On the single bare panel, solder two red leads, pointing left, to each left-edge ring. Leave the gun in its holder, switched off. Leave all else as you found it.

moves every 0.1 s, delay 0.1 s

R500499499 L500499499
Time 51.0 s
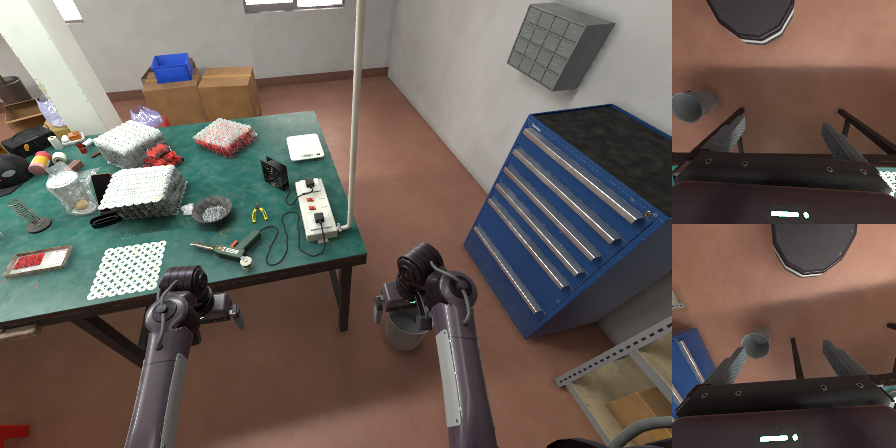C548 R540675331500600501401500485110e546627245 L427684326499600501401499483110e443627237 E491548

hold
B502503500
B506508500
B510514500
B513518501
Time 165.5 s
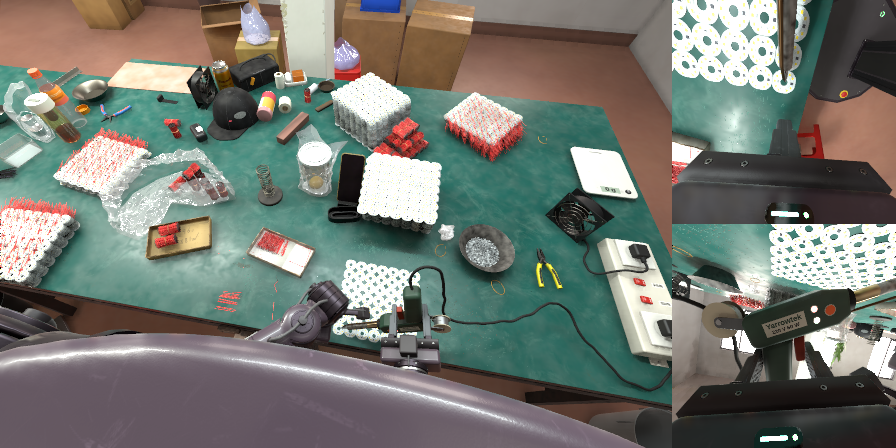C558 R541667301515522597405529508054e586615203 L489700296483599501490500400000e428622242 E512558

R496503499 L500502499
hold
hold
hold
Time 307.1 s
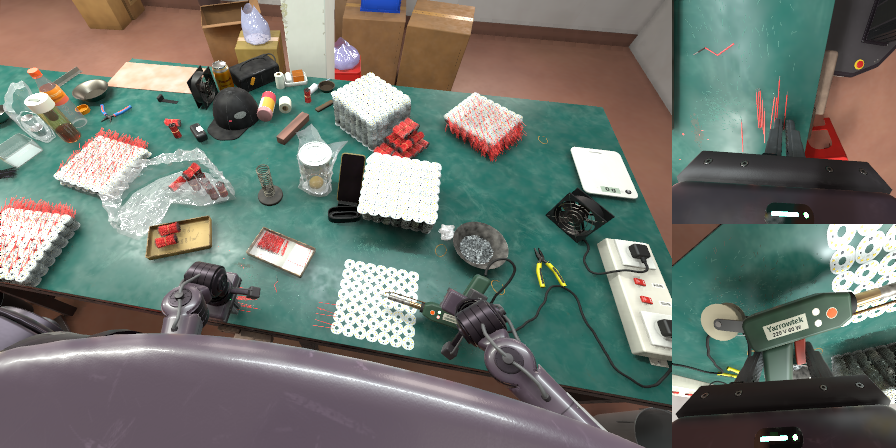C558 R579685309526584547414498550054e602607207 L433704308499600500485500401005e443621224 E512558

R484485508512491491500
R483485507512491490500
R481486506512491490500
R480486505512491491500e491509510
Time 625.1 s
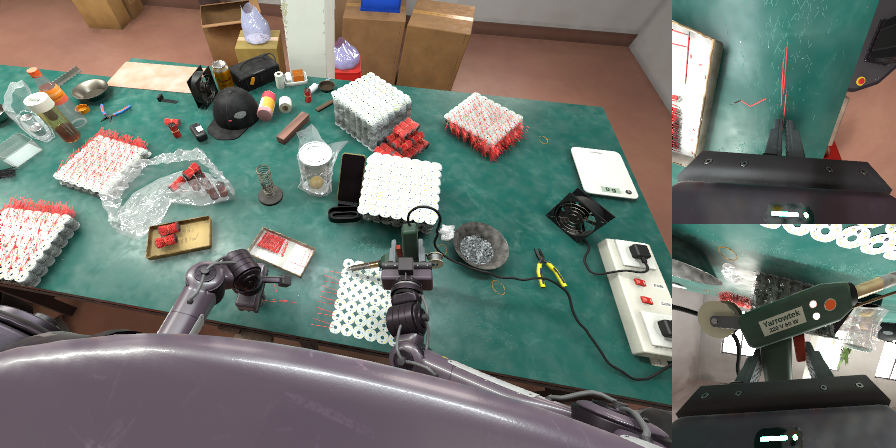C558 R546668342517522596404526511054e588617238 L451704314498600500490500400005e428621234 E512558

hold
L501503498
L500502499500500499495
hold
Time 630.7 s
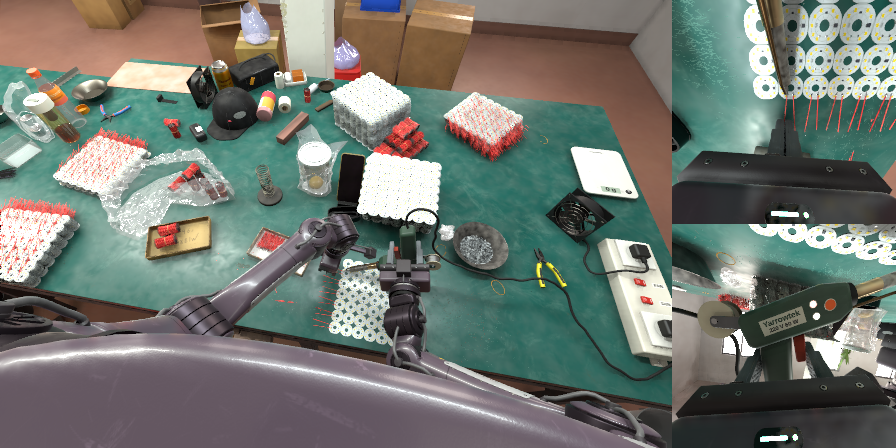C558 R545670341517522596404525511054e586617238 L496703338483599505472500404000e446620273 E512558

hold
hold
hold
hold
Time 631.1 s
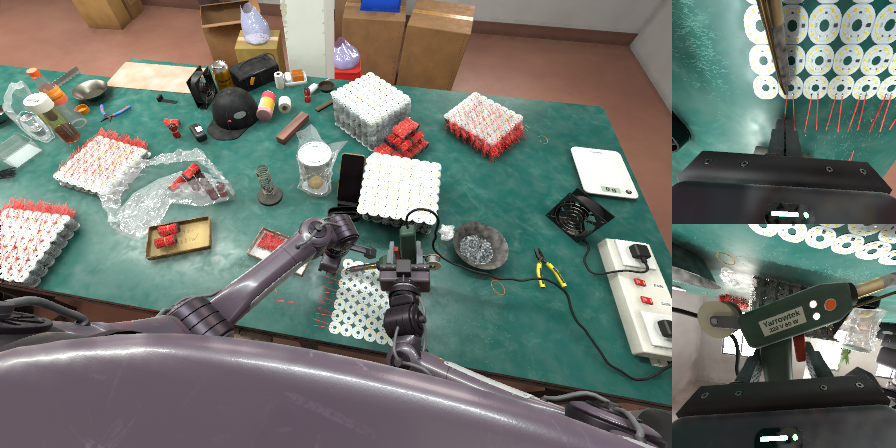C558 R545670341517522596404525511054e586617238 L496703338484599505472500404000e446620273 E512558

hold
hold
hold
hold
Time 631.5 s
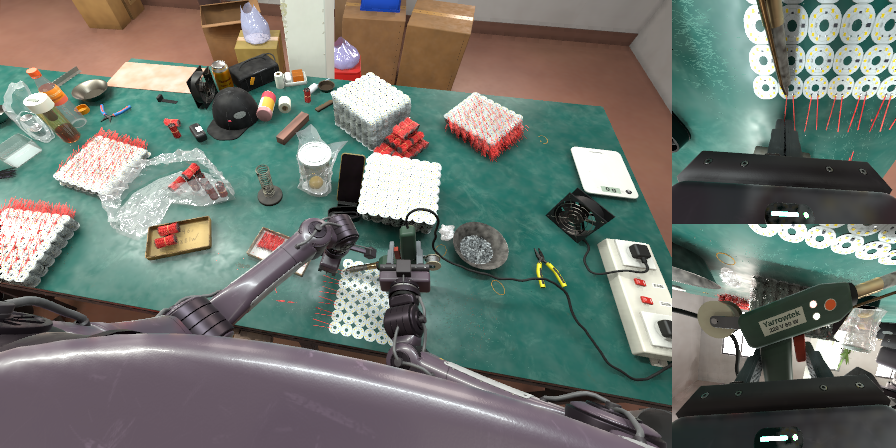C558 R545670341517522596404525511054e586617238 L496703338483599505472500404000e446620273 E512558

hold
hold
hold
hold
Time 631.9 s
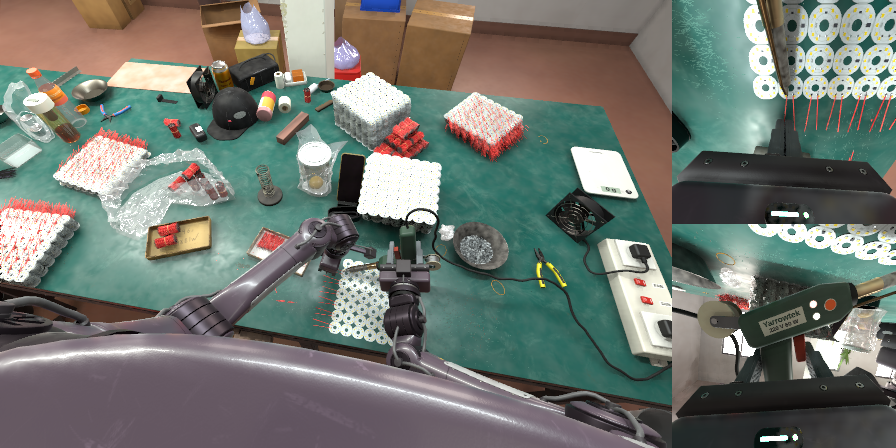C558 R545670341517522596404525511054e586617238 L496703338483599505472500404000e446620273 E512558

hold
hold
hold
R500496499
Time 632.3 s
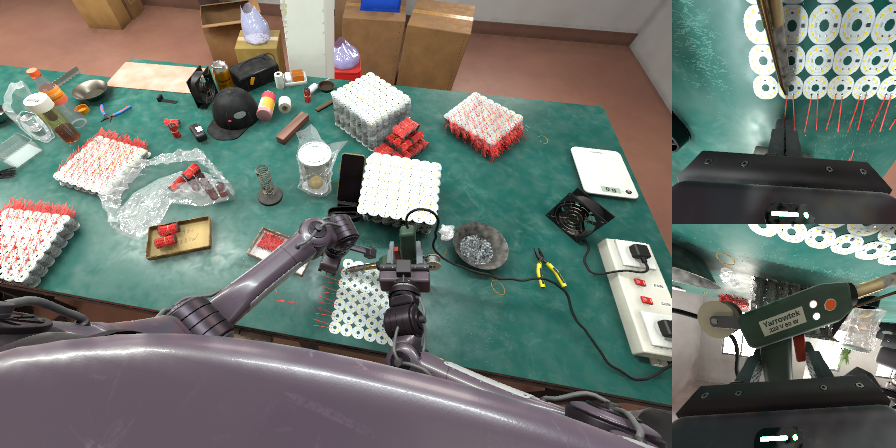C558 R545670341517522596404525511054e586617238 L496703338483599505472500404000e446620273 E512558

R502493499e505497504
R505491499
R508492499
R505495498
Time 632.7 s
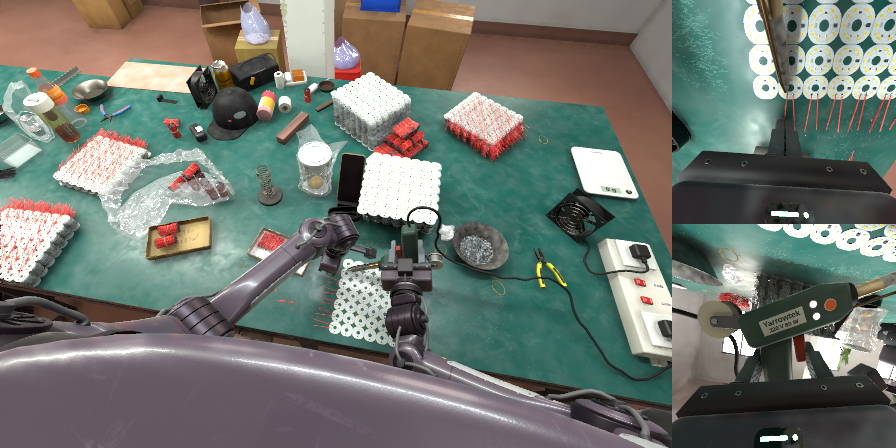C558 R546668341517522596404526511054e588616238 L496703338484599505472500404000e447620273 E512558

hold
hold
hold
L499497500
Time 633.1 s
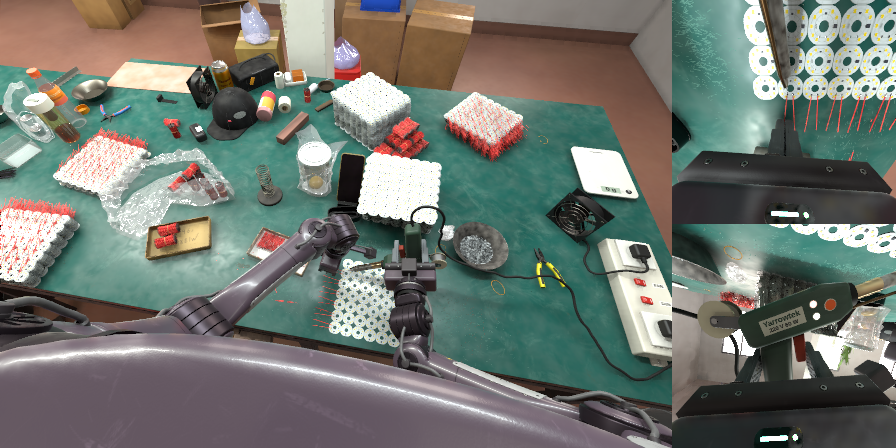C558 R547668341517522596404526511054e589616238 L496703338484599505472500404000e446620273 E512558

L499495500
L497496500
L495498500
L496499500
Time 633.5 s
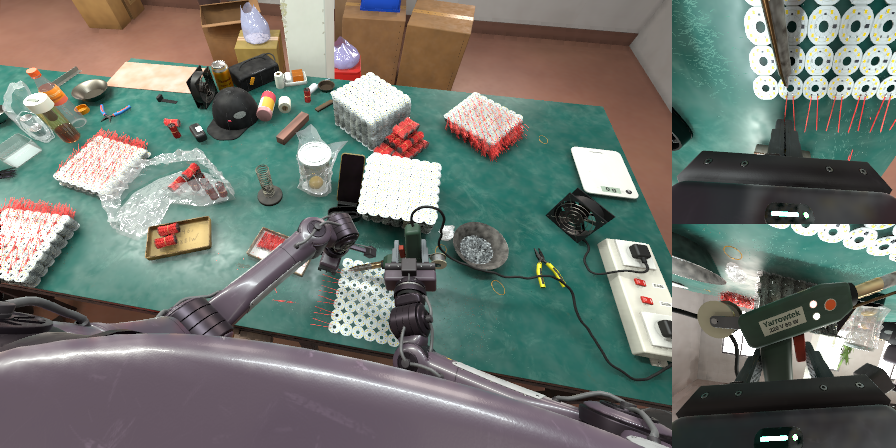C558 R547668341517522596404526511054e589616238 L495702338484599505472500404000e446620272 E512558

hold
hold
hold
L501502499
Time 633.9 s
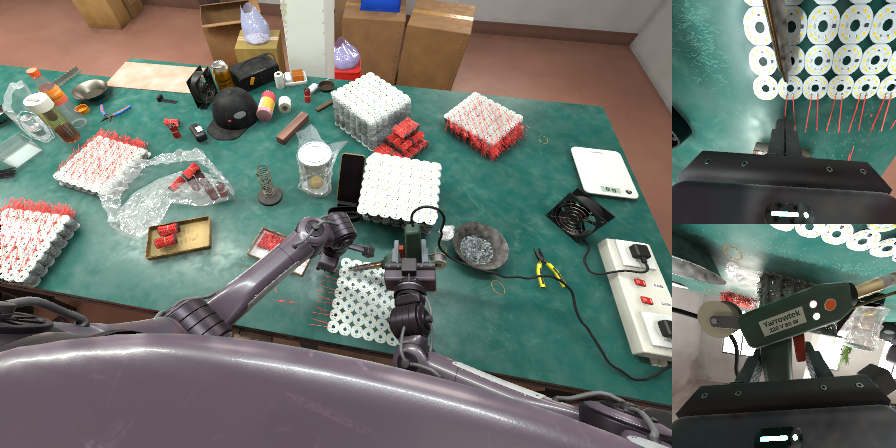C558 R547668341517522596404526511054e589616238 L495702339484599505472500404000e446620272 E512558

L503504499500500500514
L502502499500500500507
hold
L500500498
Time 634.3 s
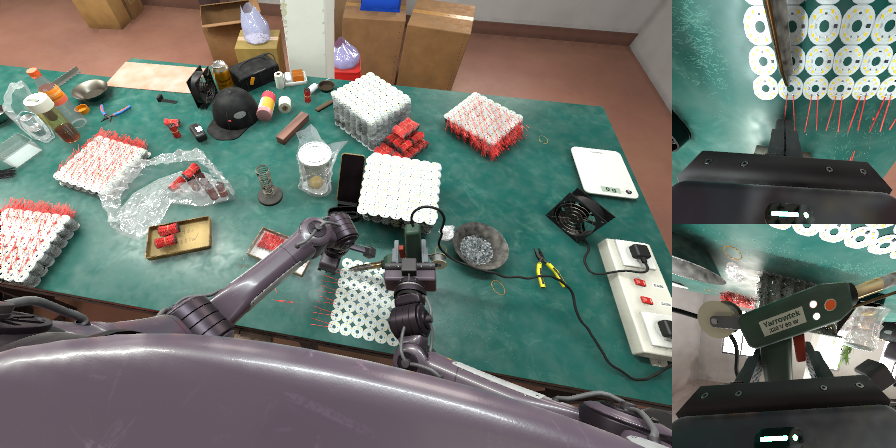C558 R547668341517522596404526511054e589616238 L495703339483598505472500404000e447620273 E512558

hold
hold
R500499500 L499499499
R500499503 L499495499
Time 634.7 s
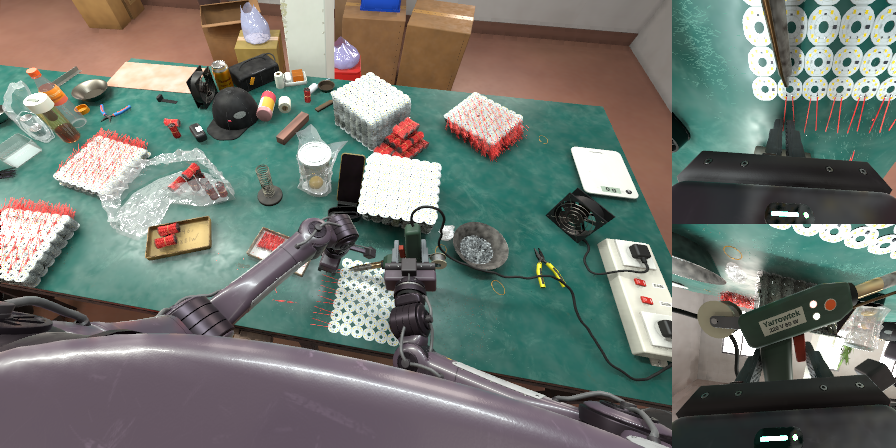C558 R547668341517522596404526511054e589616238 L495703338483598505472500404005e447620273 E512558

R499500507 L497489498
R498500509 L490480493
R498499510 L481476488500500499500
R497499509 L472485483500498498500
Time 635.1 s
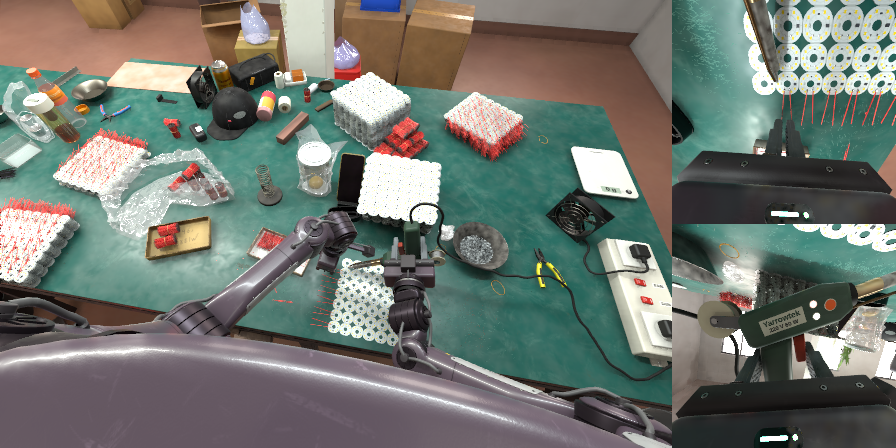C558 R547668344517522596404526511054e588616239 L494698337483599505472500404005e444621269 E512558

R497500508 L467496480499495496500
L464501478499493495500
R499499501 L465502478499493495500
L465503479499494496500
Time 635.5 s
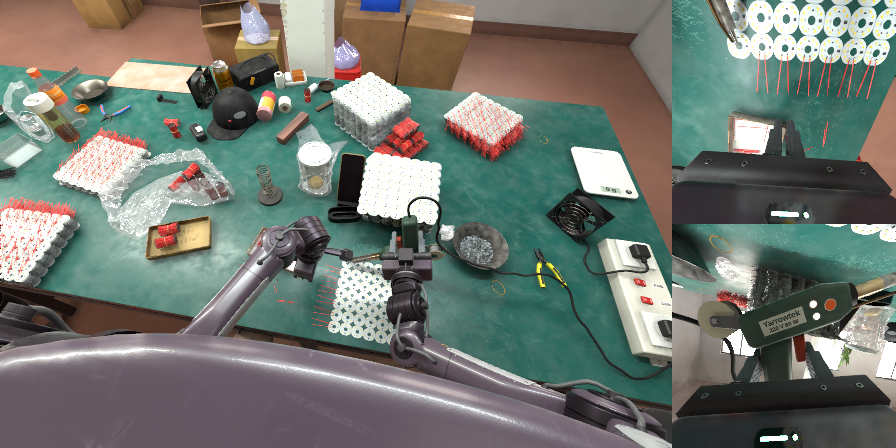C558 R546669348517522596404526511054e586616241 L478695328490599503480501402005e436624250 E512558

R500499499 L466503479499494496500
L466504478499493495500e498498471
L467505478499494495500
L472512482499497498500
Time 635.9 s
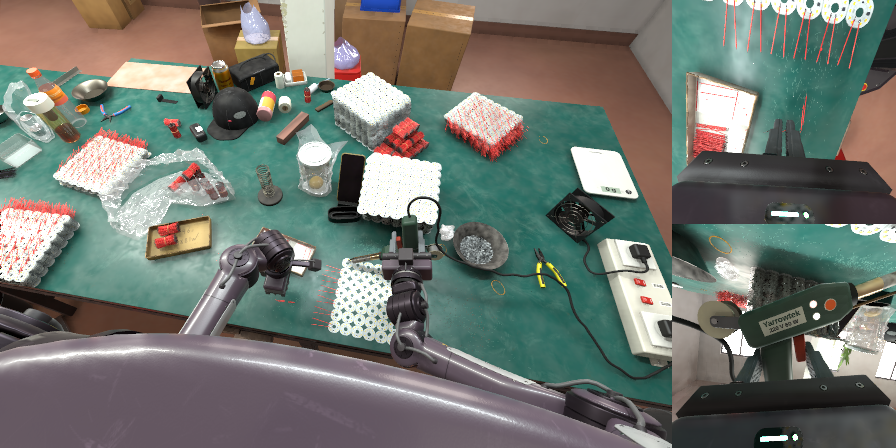C558 R547669348517522596404526511054e586616241 L465696320497600501488500401005e434623239 E512558

L480518486
L489514492
L496508496
L499504498
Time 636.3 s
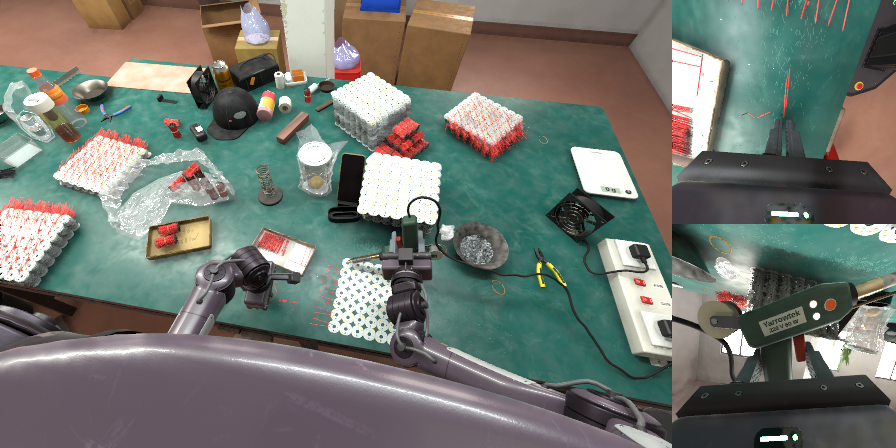C558 R547669348517522596404526511054e587616242 L456703314499600500491500400005e430622234 E512558

L499503498
hold
hold
hold
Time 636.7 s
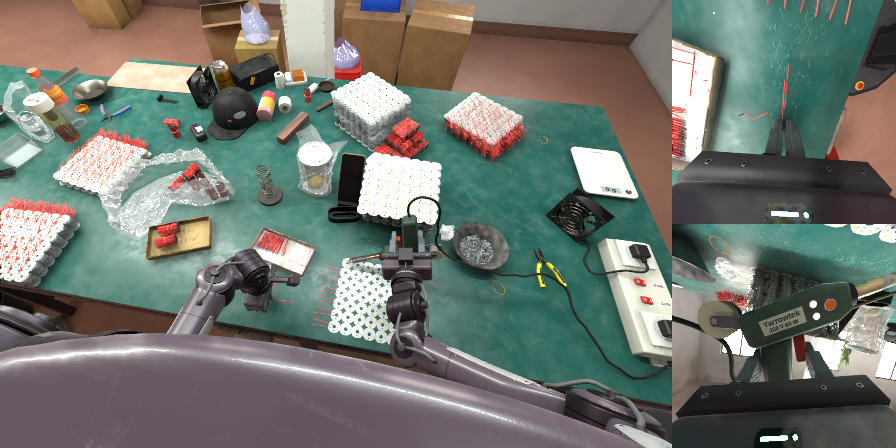C558 R547669348517522596404526511054e586616242 L455704314498600500491500400005e430621234 E512558

L497501501500499499500
L495502503500498499500
L498502502500498500500
L502502500
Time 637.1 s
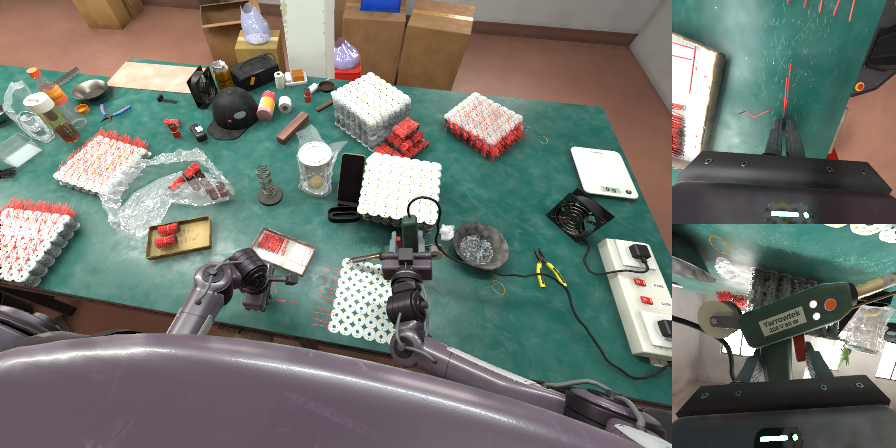C558 R547669348517522596404526511054e586616242 L454704315499600500493500400005e430622234 E512558

L504502499
L506502498
L509502498
L512502497
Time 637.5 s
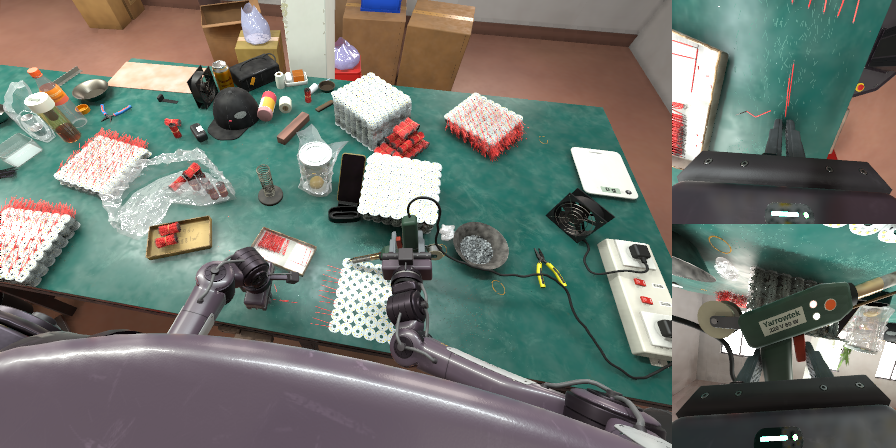C558 R547669348517522596404526511054e587616242 L455704315498600500494499400005e431622235 E512558

L513501496
L513501496
L508501497
L503501498
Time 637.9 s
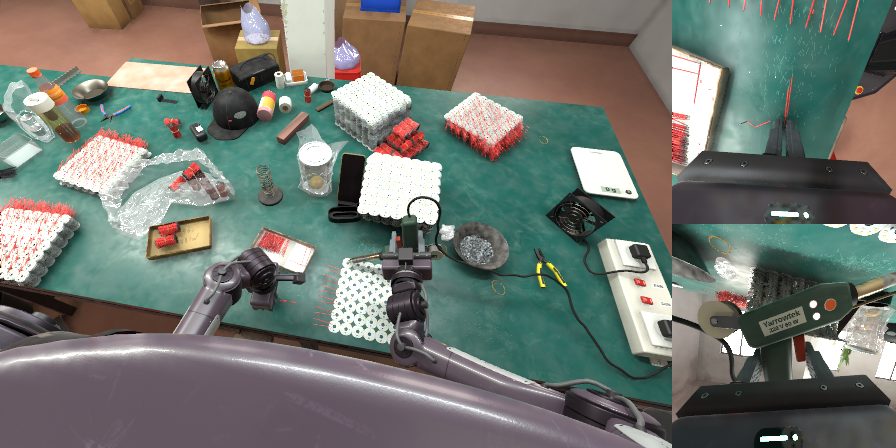C558 R547669348517522596404526511054e586616242 L459704314499600499493499400005e431622235 E512558

hold
hold
hold
hold
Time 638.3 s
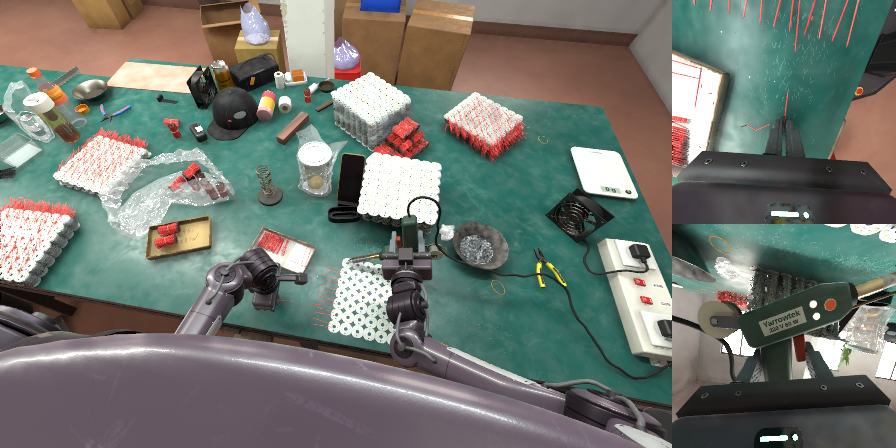C558 R547669348517522596404526511054e587616242 L460704314499600500493500400005e431622235 E512558

L499501499
L498501499500500500495
hold
hold
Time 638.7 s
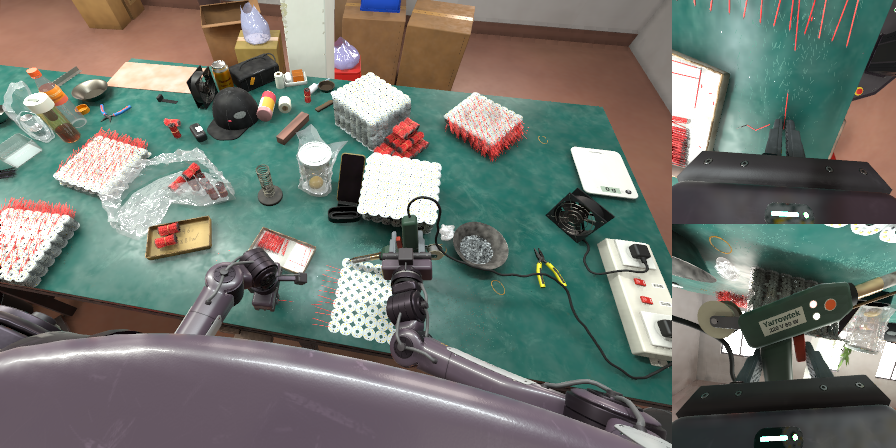C558 R547669348517522596404526511054e586616242 L459704314499600500493500400005e431622235 E512558

hold
hold
hold
L498500499
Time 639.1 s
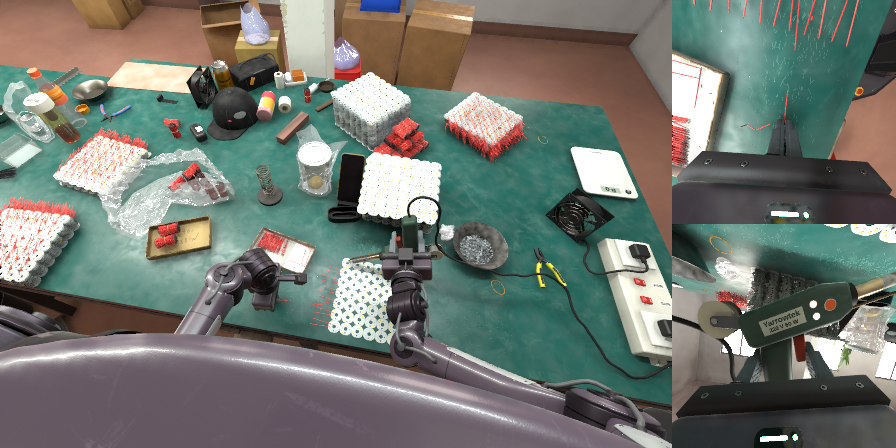C558 R546669348517522596404526511054e586616242 L459704314499600500493500400000e431622235 E512558

L498496500
L500491501
L509481506
L517474513
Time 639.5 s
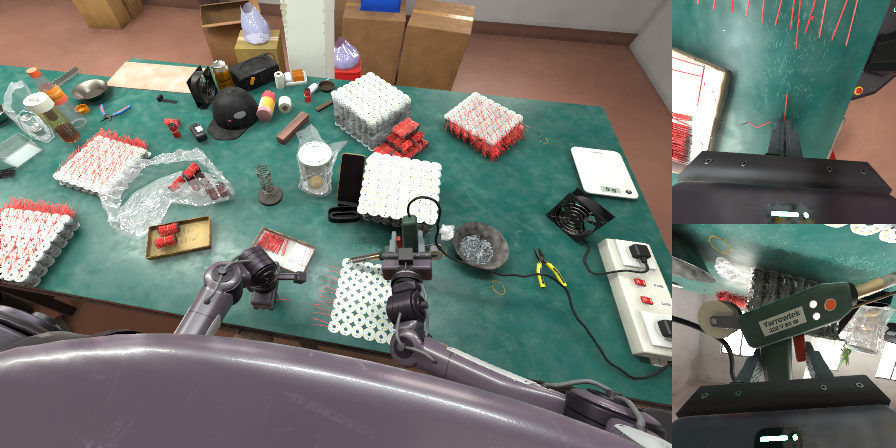C558 R547669348517522596404526511054e586616241 L459703315499600500493499400000e432622235 E512558

L524480522501501502500
L529492529501501505500
L530499530500501506500
L531500530501502505500
